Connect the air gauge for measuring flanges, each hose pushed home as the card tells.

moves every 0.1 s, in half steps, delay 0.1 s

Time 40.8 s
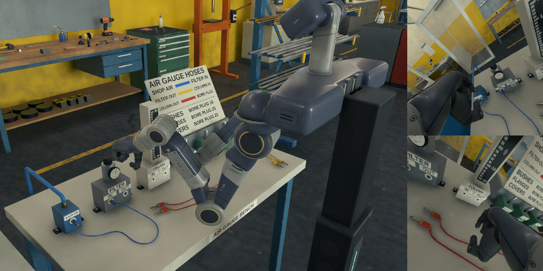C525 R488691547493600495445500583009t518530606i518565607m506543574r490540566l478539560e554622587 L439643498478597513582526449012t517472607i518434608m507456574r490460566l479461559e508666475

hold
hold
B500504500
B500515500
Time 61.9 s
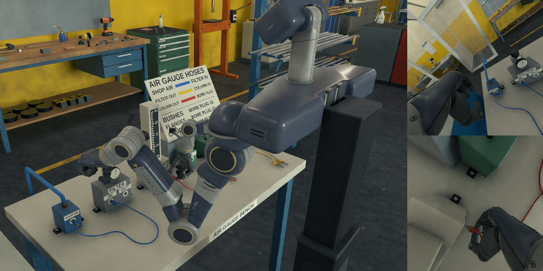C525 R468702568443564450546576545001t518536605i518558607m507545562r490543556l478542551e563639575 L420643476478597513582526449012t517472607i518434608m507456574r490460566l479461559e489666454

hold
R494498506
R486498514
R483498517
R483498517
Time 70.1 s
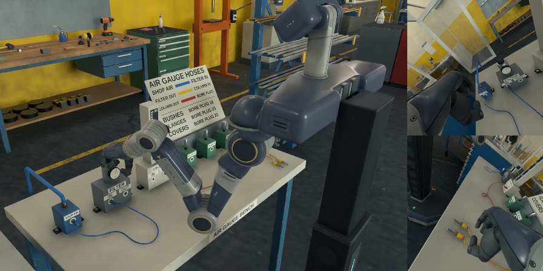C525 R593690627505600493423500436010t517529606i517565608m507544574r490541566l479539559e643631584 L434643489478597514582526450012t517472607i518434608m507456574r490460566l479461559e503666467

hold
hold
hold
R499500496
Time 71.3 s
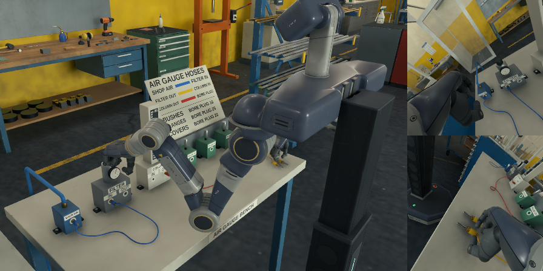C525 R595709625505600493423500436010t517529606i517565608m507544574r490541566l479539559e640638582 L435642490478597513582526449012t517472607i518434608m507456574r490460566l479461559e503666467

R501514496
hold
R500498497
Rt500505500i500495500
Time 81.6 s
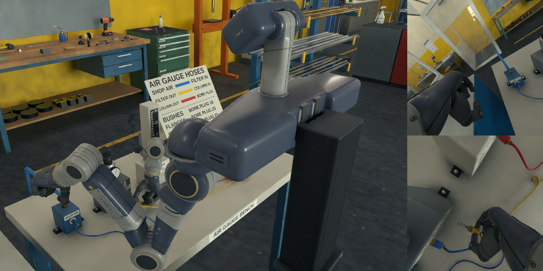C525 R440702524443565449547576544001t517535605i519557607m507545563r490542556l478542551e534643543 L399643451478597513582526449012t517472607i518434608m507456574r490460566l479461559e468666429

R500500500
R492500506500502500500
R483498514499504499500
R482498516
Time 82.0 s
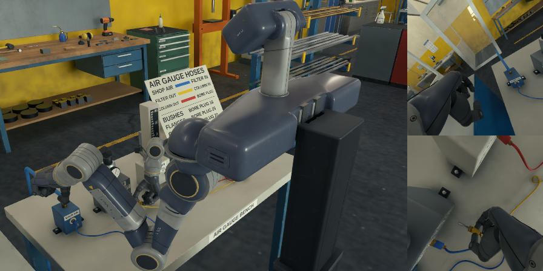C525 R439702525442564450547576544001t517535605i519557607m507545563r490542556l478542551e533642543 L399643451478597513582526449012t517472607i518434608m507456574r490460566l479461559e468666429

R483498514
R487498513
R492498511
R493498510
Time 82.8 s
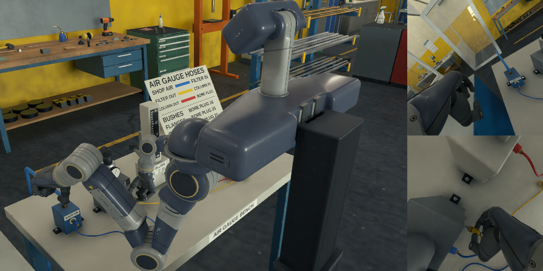C525 R433702529442565450548576543001t517535605i519557607m507545563r490542556l478542551e527639541 L399643451478597513582526449012t517472607i518434608m507456574r490460566l479461559e468666429

hold
hold
R504500501
hold
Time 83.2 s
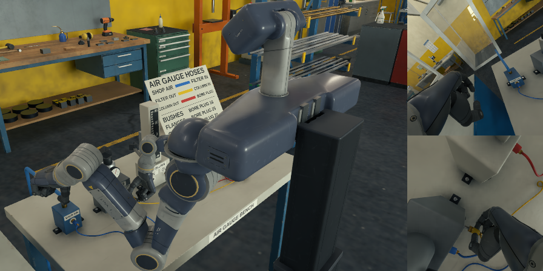C525 R433702530442565450548576543001t517535605i519557607m507545563r490542556l478542551e527639541 L399643451478597513582526449012t517472607i518434608m507456574r490460566l479461559e468666429

hold
hold
R496500507
R487500513
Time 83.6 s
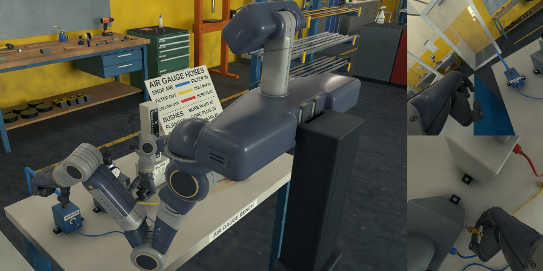C525 R433702530442565450548576543001t517535605i519557607m507545563r490542556l478542551e527639541 L399643451478597513582526449012t517472607i518434608m507456574r490460566l479461559e468666429

R485498516
R482496519
R480496523
R482500519
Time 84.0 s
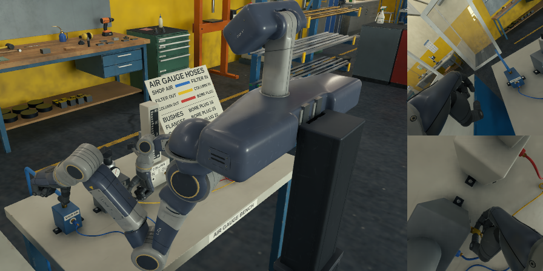C525 R430702532443565450548576543001t516535605i519557607m507545563r490542556l478542551e524637540 L400642451478597514582526449012t517472607i518434608m507456574r490460566l479461559e468666429

R482500521
R483498523
R483498523
hold
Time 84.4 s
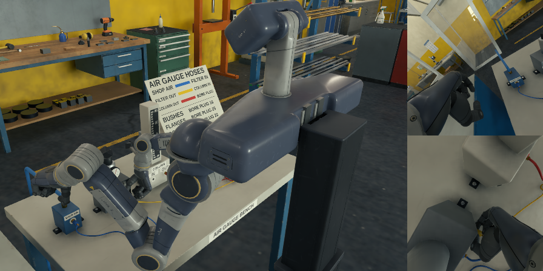C525 R428702534442565450548576543000t514536605i519556607m507545563r490542556l478542551e521636538 L400642451478597514582526449012t517472607i518434608m507456574r490460566l479461559e468666429

hold
R497498509
R503500503e503496508
R508500500
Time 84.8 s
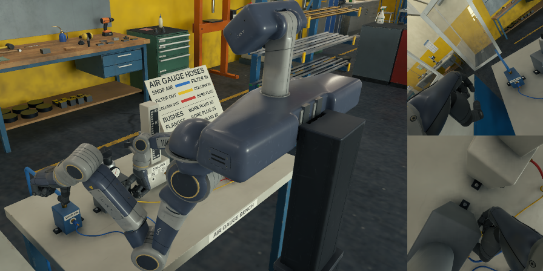C525 R427702534443565450549576543000t514536605i519556607m507545563r490542556l478542551e520635538 L399642451478597513582526449012t517472607i518434608m507456574r490460566l479461559e468666429

R510500499
R511500497
hold
Rt503516491i503485490
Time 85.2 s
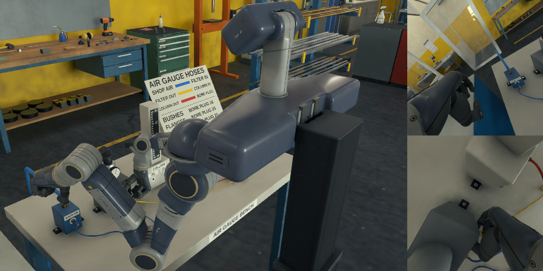C525 R428702534442564450548576543000t516536605i519556607m507545563r490542556l478542551e522636540 L399643452478597513582525449012t517472607i518434608m507456574r490460566l479461559e467666429

hold
hold
R501500504
R493500510
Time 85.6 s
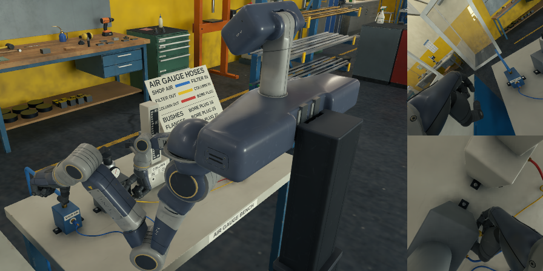C525 R428702534442564450548576543000t516536605i520556607m507545563r490542556l478542551e522636540 L399643451478597513582526449012t517472607i518434608m507456574r490460566l479461559e467666429

R492500511
R492500514
R492500514
hold
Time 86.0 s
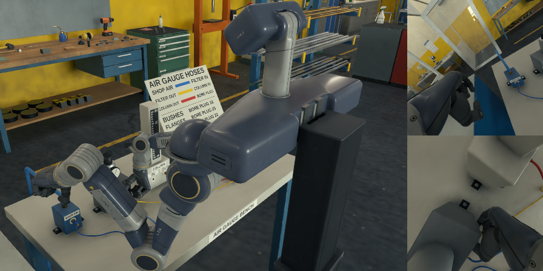C525 R427702534443565450549576543000t514536605i519556607m507545563r490542556l478542551e519634538 L400642451478597514582526449012t517472607i518434608m507456574r490460566l479461559e468666429

R499500507
R503498503
R506500500
R506500500
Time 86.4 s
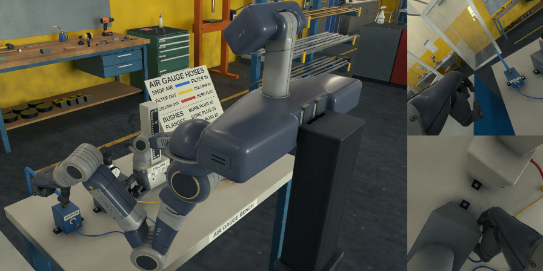C525 R427702534442565450549576543000t514536605i519556607m507545563r490542556l478542551e520635539 L399643451478597513582526449012t517472607i518434608m507456574r490460566l479461559e467666429

hold
hold
R507498499
R508498497
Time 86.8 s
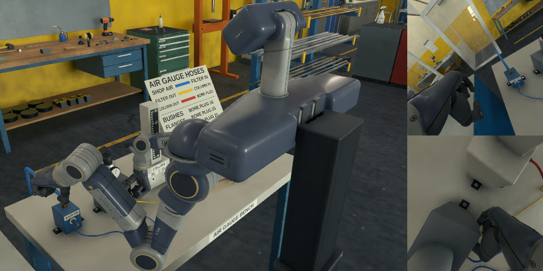C525 R427702534442565450548576543000t515536605i519556607m507545563r490542556l478542551e521635539 L399643451478597513582526449012t517472607i518434608m507456574r490460566l479461559e467666429

R508498497
R510498496
hold
hold
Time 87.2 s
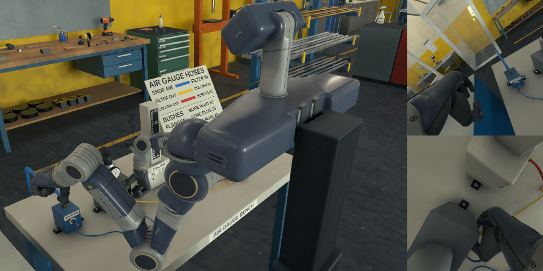C525 R428702534442565450548576543000t516536605i520556607m507545563r490542556l478542551e522636540 L399643451478597513582525449012t517472607i518434608m507456574r490460566l479461559e467666429

R507498496t502512494i501488493
R506496497t501504498i501496498
R508496494t500499500i499500500
R511498491t499498500i498502499
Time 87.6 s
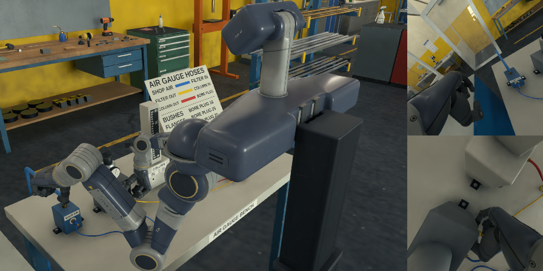C525 R428702534442565450548576543001t517535606i521557608m507545563r490542556l478542551e522636540 L399643451478597513582526449012t517472607i518434608m507456574r490460566l479461559e467666429

R511500491t499497500i499502499
R508498494t499496500i499503499
Rt500493501i499507500m500499505r500500503l500499501
Rt501501501i498502501m499499512r500498510l501497508
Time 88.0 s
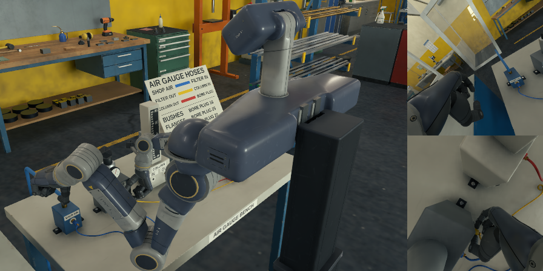C525 R429701533442565450548576543007t516531606i519561607m507545563r490542556l478542551e523637540 L399643451478597513582526449012t517472607i518434608m507456574r490460566l479461559e468666429

Rt502504501i499501501
Rt501505500i499500500
Rt501504500
Rt500501500i500499500
Rt501505496i501492497m500500499r500500499l500501499
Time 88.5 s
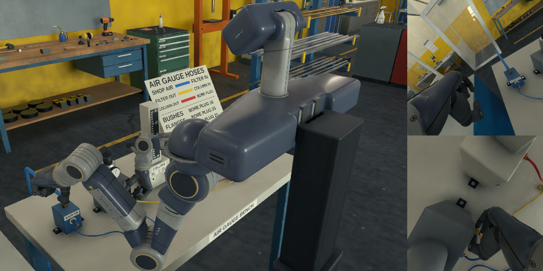C525 R429701533442565450548576543005t517533607i518564608m506544574r490540566l479539559e523637540 L399643451478597513582526449012t517472607i518434608m507456574r490460566l479461559e467666429

Rt502512492i503486493m500500497r500500497l500500498
Rt502517490i503483490l500500497
Rt502515491i503486492m500500497r500500497l501500497
Rt502516491i502485492m500500497r500500497
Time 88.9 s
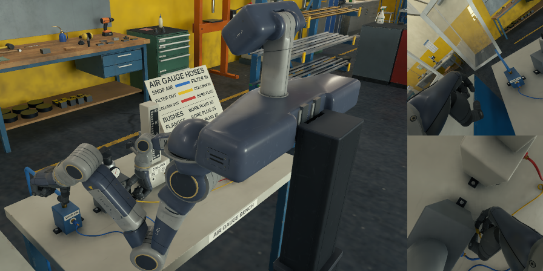C525 R429701533442565450548576543000t518536605i520558606m506544571r490540563l479539557e523637540 L399643451478597513582526449012t517472607i518434608m507456574r490460566l479461559e467666429

Ri502485492m500500497l501501498
Rm500500497r500500497l500500498
Rm500500497l500500498
Rm500500497r500500497l500500498
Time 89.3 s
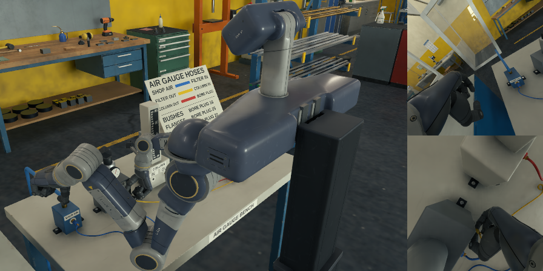C525 R429701533442565450548576543000t518536605i518559607m506544568r490540560l479539554e523637540 L399643451478597513582526449012t517472607i518434608m507456574r490460566l479461559e467666429

R499500504
R494500506i503485491m500500497r499501498l500501499
R494498506
hold
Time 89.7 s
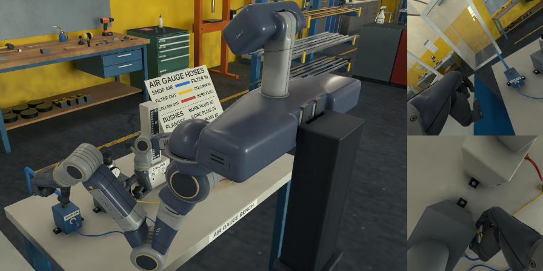C525 R429701533443565450549576543000t517537605i519559607m506544564r490541558l479540552e522636540 L399642451478597513582526449012t517472607i518434608m507456574r490460566l479461559e467666429

Rm500501499r500501499l500501499
hold
hold
R494498509t504515492r500501499
R492496511
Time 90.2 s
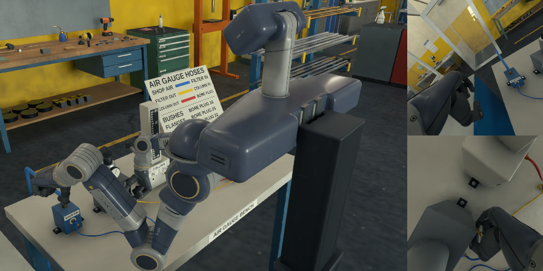C525 R429701533443565450549576543000t517537605i519559607m506545563r490542557l479541551e522636540 L399643451478597513582526449012t517472607i518434608m507456574r490460566l479461559e467666429

R492496511
hold
hold
hold
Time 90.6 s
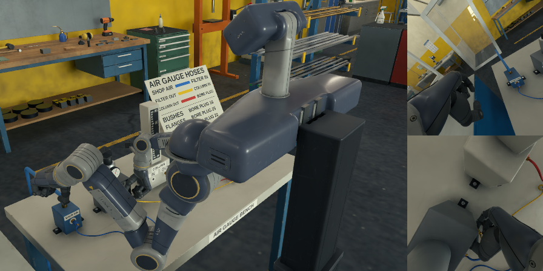C525 R428701533443565450549576543000t517537605i519559607m506545563r490542556l479541551e521636539 L399642451478597513582526449012t517472607i518434608m507456574r490460566l479461559e467666429

R492496509500498503500
R489494511
R492494509
R494494506
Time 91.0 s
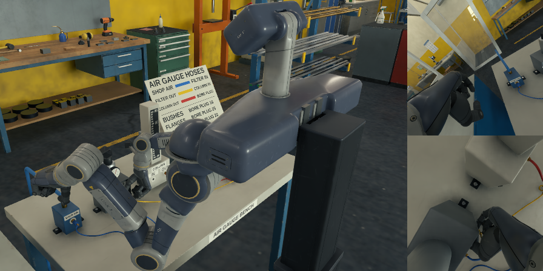C525 R428701534443565449548576543000t516537605i519559607m506545563r490542556l479541551e521635539 L399642451478597513582526449012t517472607i518434608m507456574r490460566l479461559e467666429

hold
hold
hold
R499496504
R501498501
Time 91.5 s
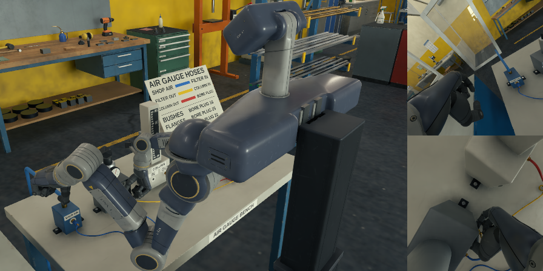C525 R428701533443564449548576543000t516537605i519559607m506545563r490542556l479541551e521636539 L399642451478597513582526449012t517472607i518434608m507456574r490460566l479461559e467666429

R504498499
R506498497
R506498497
hold
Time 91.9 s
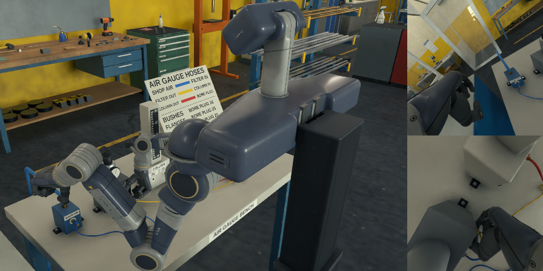C525 R428701533442564450548577543000t518536605i519559607m506545563r490542556l479541551e523637540 L399643452478597513582525449012t517472607i518434608m507456574r490460566l479461559e467666429

hold
hold
Rt503512494i502488493 L513522507499502499500t500499500i500501500
R503498500t501504498i501495498 L527544518499506496500t500497499i500503499m500500499r500500499
R504498499t500499500i499500500 L550552535499508496500t500499500i500501500m499500500r500499500
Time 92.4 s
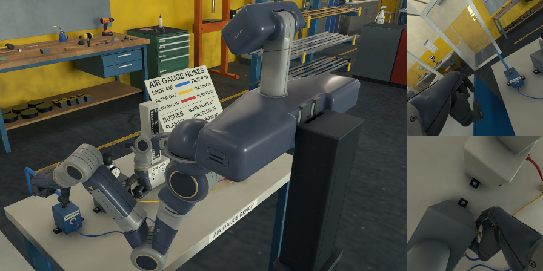C525 R429701533443564449548577543000t518536605i521559607m506545563r490542556l479541551e523637540 L400645452479597513582525449012t517472607i518434608m507456574r490460566l479461559e469667428

R506494500t498498500i496502500 L568550550497510494500t500497499i500503499m500500499r500500499
R518488501t499497500i499503500 L581546563497512494500t500500501i500500501m500500501r500500501
R534480503t499496500i499504499 L588540570497512494500t500501500
R554468502t500494502i498505500m500499505r500500503l500500503e551506534 L592536571497512494500t500501500i500499500
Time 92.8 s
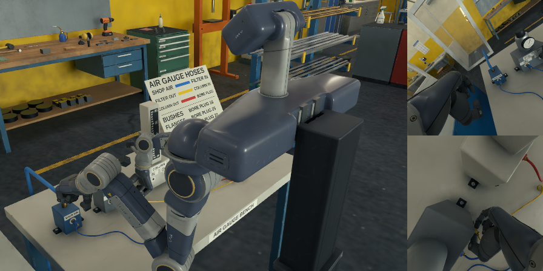C525 R430700533443564449548577543004t518534605i520561607m506545563r490542556l479541551e524637541 L413656462484598513579520442008t517470606i518436608m506456574r490460566l479461559e484672423

R571462499t500496501m500499506r500499504l500499503 L592532571497512492500
R578462490t500497500m500500506r500500505l501498506 L591530573497512492500
R578464484503496500500i499501501m500500506r500499505l500498505 L591528573499512493500
R586456501516482498500m500500505r500500503l500499504e567498529 L591528573497512492500
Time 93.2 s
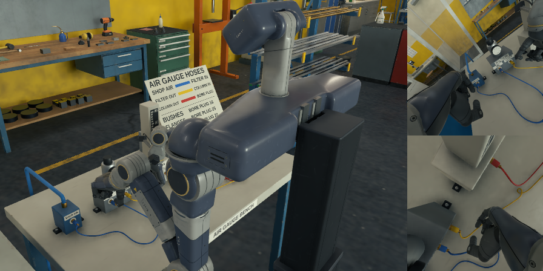C525 R444693533442564450547577543011t518528606i518566607m506544568r490542560l479540555e538640548 L433663478490599511574515435010t517471606i518435608m506456575r490460566l479461559e494673417

R598446523530466496500m500500504r500500502 L591528573497512492500
R601442543540456494500m500500502r500500502l500500502 L591528573499512493500
R598444554544452495500e574456542 L591530570499512493500
R595444563545450497500r500499501 L590528571496512493500
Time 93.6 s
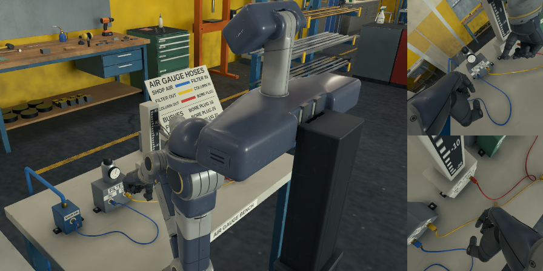C525 R464683537454575452537565566012t518527606i517566608m506544574r490542564l478539559e554638555 L453670494496599510569509428010t517471606i518435608m506456575r490460566l479461559e494673416

R592444569545448494500r500499501e585442533 L588528573496512493500
R588444570545450494500 L588528573499512493500
R585444570545452494500e598438515 L587530571499512493500
R584444572547450495500 L584532569499510493500
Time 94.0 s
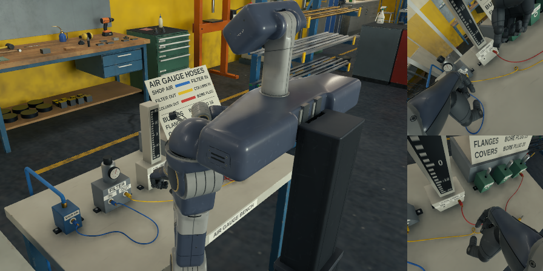C525 R485671553472590467508536593012t518527606i517566608m506544574r490541566l478539560e573626562 L473677510502600507563504422010t517471606i518435608m506456575r490460566l479461559e491672423

R585444573547450495500e619440485 L578532563499508493500
R583442573544452495500 L567534555
R578440572544452495500e621446451 L554534545501504499500
R570440566542456497500 L536534529501502499500
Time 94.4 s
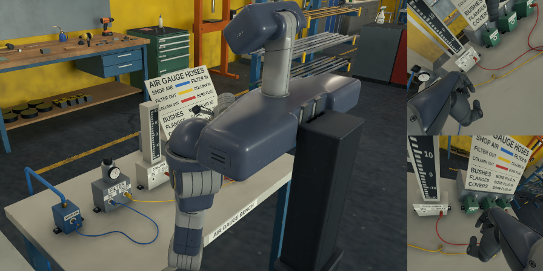C525 R507658572484599495468500595012t518527606i517566608m506544574r490540566l478539560e605610556 L492685526507600504558500419010t517471606i518435608m506456575r490460566l479461559e490670434

R560442556538460495500 L517530517
R544444541531466497500e569460447 L506518506
R528450525524474498500
R513470513514486500500
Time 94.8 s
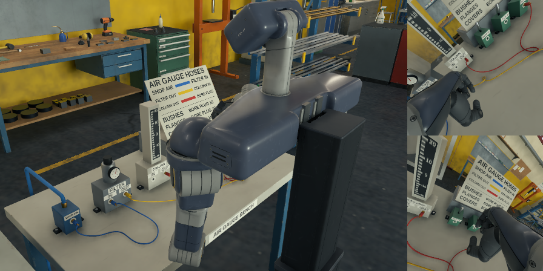C525 R518647584485598515445479581012t518527606i517566608m506544574r490540566l478539560e619603546 L496690530507600505557500418010t517471606i518435608m506456575r490460566l479461559e490670435

hold
R501498499
R500498497500500500500
R500498497
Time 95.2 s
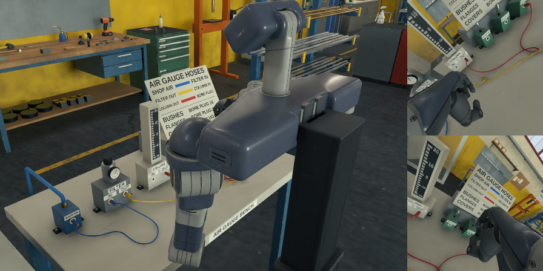C525 R519643586484597520440475576012t518527606i517566608m506544574r490540566l478539560e622601543 L496690530507600505558500418010t517471606i518435608m506456575r490460566l479461559e490670435

hold
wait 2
R499498496
R497498494 L497500497
hold
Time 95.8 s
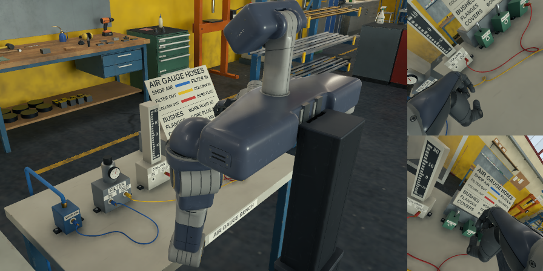C525 R519643586484597520440475576012t518527606i517566608m506544574r490540566l478539560e622601544 L496690530507600505557500418010t517471606i518435608m506456575r490460566l479461559e490670435

hold
hold
B500498500
B500492500
B500482500
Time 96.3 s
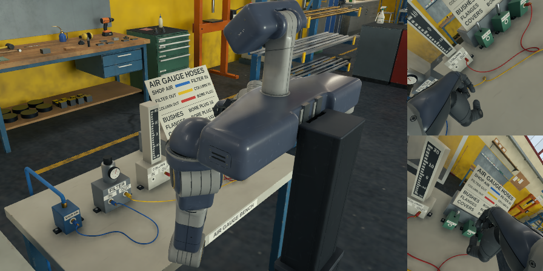C525 R519643586484597520440475576012t518527606i517566608m506544574r490540566l478539560e622601544 L495690530507600505558500418010t517471606i518435608m506456575r490460566l479461559e490670435

B500471500
R507502504 B500462500
B501455499
B501450499
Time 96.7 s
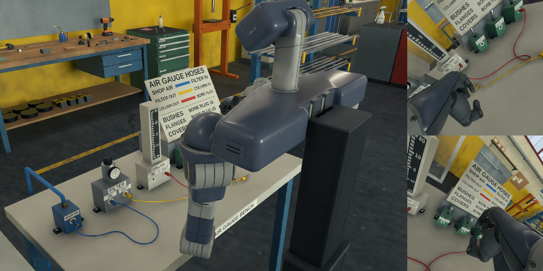C525 R530643598484597520440475576012t518527606i517566608m506544574r490540566l478539560e633601556 L506690542507600505557500418010t517471606i518435608m506456575r490460566l479461559e501670447

B500446499
B500444500
B501443500
B501445499
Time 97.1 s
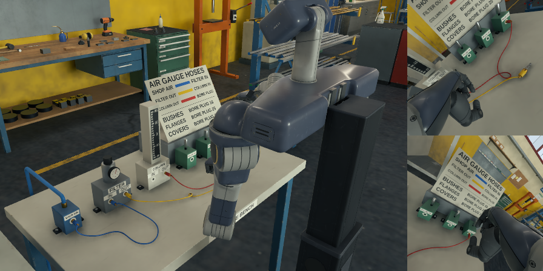C525 R545643614484597520440475576012t518527606i517566608m506544574r490540566l478539560e645601570 L521690558507600505557500418010t517471606i518435608m506456575r490460566l479461559e513670461

B500449499
L499498496 B500454499
B500461500
B500470500
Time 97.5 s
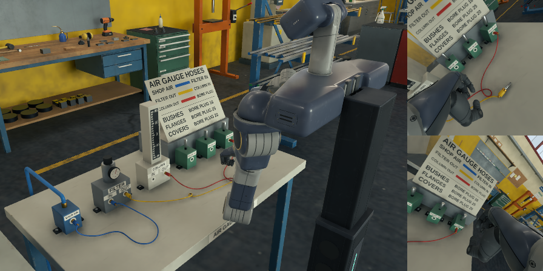C525 R560643631484597520440475576012t518527606i517566608m506544574r490540566l478539560e660601587 L536690575507600505557500418010t517471606i518435608m506456575r490460566l479461559e528670478

B500480500
B501490500
hold
hold
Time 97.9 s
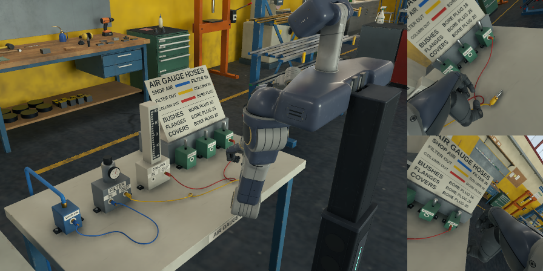C525 R565643636484597520440475576012t518527606i517566608m506544574r490540566l478539560e666601594 L540690581507600505557500418010t517471606i518435608m506456575r490460566l479461559e535670485

hold
hold
hold
hold
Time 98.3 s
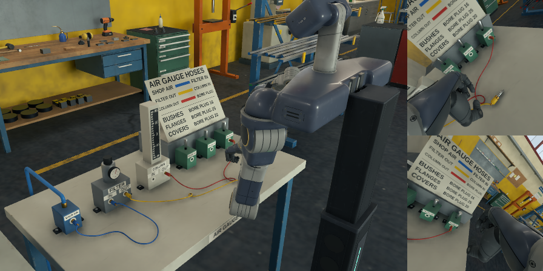C525 R564643636484597520440475576012t518527606i517566608m506544574r490540566l478539560e666601594 L540690580507600505557500418010t517471606i518435608m506456575r490460566l479461559e534670485

hold
hold
hold
L500502497500498500500
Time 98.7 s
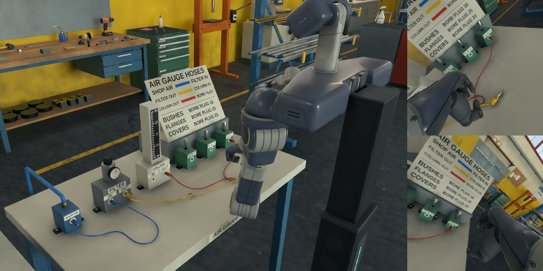C525 R564643636484597520440475576012t518527606i517566608m506544574r490540566l478539560e666601594 L540690580507600505557500418010t517471606i518435608m506456575r490460566l479461559e535670485

L507518499500492500500
L513536501500484500500
L517556503500476500500
L518566504501472501500
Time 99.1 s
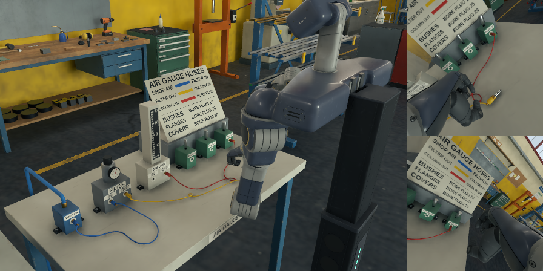C525 R564643636484597520440475576012t518527606i517566608m506544574r490540566l478539560e666601594 L542696581507600505564499423010t517471606i518435608m506456575r490460566l479461559e535670485

L516564504501472501500
L511554503501476499500
L506540500501482499500
L504526499500488500500
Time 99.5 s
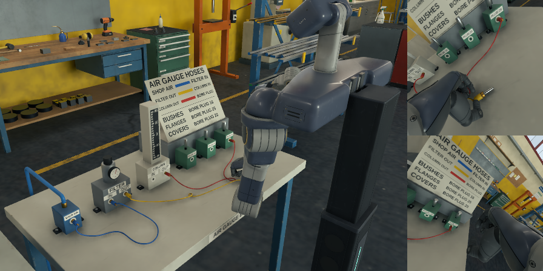C525 R564643636484597520440475576012t518527606i517566608m506544574r490540566l478539560e666601594 L545710582506600507578500437010t517471606i518435608m506456575r490460566l479461559e537670487

L501512499
hold
hold
Lt500496500i500504500
Lt500495500
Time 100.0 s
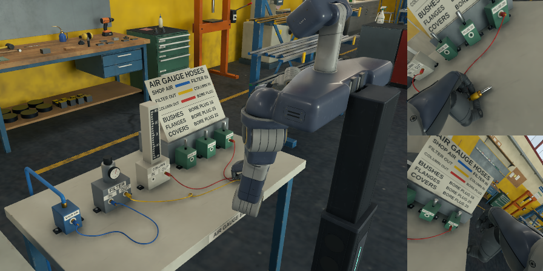C525 R564643636484597520440475576012t518527606i517566608m506544574r490540566l478539560e666601594 L545712582505600507580500440009t517470606i518435607m506456575r490460566l479461559e537669488

Li500504500
Li500504500
Li500504500
Lt500500499i500503499m500500499r500500499
